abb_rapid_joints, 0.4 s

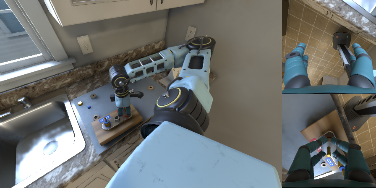R joints 45 98 -55 141 -94 80 102, 302 -315 97, 0 1 -100, -55 83 0, 7, tips 20 -11 129, 19 12 129, -19 15 130, -19 -14 130. L joints 4 120 21 117 -52 96 -56, 349 320 330, 0 0 -100, 0 -100 0, 112, tips 19 66 131, 19 -66 131, -19 -66 131, -19 66 131. Torso joints 778. Base. Head -63 47. Camera 88 -72 563, 31 -61 -73, -89 -45 0
T_ROB_R: MoveAbsJ [45.2,97.7,-54.9,141.5,-94.0,79.6,102.4], vmax, fine, tool0;
T_ROB_R: g_MoveTo 6.6;
T_ROB_R: Set_thumb [20.2,-10.9,129.0];
T_ROB_R: Set_index [18.6,11.9,129.2];
T_ROB_R: Set_middle [-18.6,14.6,130.1];
T_ROB_R: Set_ring [-18.6,-14.3,129.8];
T_ROB_L: MoveAbsJ [4.1,119.9,21.0,116.7,-51.8,96.5,-56.4], vmax, fine, tool0;
T_ROB_L: g_MoveTo 111.7;
T_ROB_L: Set_thumb [18.6,66.1,131.0];
T_ROB_L: Set_index [18.6,-66.1,131.0];
T_ROB_L: Set_middle [-18.6,-66.1,131.0];
T_ROB_L: Set_ring [-18.6,66.1,131.0];
Set_torso [777.5];
Set_base [0.0,0.0,0.0];
Set_head [-62.9,47.0];

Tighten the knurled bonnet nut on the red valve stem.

T_ROB_R: MoveAbsJ [45.3,97.4,-54.8,141.3,-93.9,79.9,103.2], vmax, fine, tool0;
T_ROB_R: g_MoveTo 32.2;
T_ROB_R: Set_thumb [19.8,-26.7,131.5];
T_ROB_R: Set_index [18.6,26.1,131.3];
T_ROB_R: Set_middle [-18.6,26.8,131.1];
T_ROB_R: Set_ring [-18.6,-26.9,130.9];
T_ROB_L: MoveAbsJ [3.9,120.0,21.1,116.6,-51.8,96.4,-56.5], vmax, fine, tool0;
Set_base [0.2,0.2,0.0];
